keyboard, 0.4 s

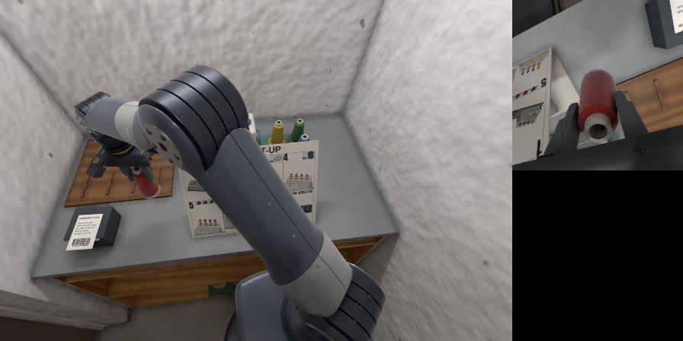R -315 568 393, 0 100 0, -100 0 1, 41. Base. Head -7 54. Camera 817, 0 81 59, 100 0 0

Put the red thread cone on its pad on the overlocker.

> d18 r92 w10 x10
